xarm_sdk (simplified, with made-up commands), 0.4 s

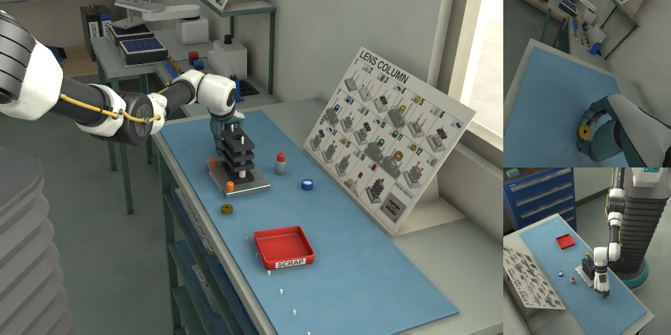R 675 -237 895, 0 0 -100, 99 17 0, 21, tips 15 28 124, 24 63 125, 7 64 125, -10 43 56, -22 42 51. Base. Camera -526 -709 1593, 82 27 -51, 31 -95 1
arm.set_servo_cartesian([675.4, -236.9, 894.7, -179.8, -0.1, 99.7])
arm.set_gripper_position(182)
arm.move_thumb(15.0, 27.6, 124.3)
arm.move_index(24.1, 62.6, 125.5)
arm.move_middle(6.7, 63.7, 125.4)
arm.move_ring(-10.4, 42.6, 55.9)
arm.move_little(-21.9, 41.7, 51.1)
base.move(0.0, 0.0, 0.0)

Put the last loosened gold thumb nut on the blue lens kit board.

arm.set_servo_cartesian([675.5, -237.2, 894.9, -179.8, -0.2, 99.2])
arm.set_gripper_position(320)
arm.move_thumb(15.1, 19.2, 124.4)
arm.move_index(23.8, 73.2, 125.5)
arm.move_middle(6.6, 74.0, 125.6)
arm.move_ring(-10.4, 42.6, 58.9)
arm.move_little(-20.9, 39.7, 53.1)
base.move(0.0, -0.1, 0.0)
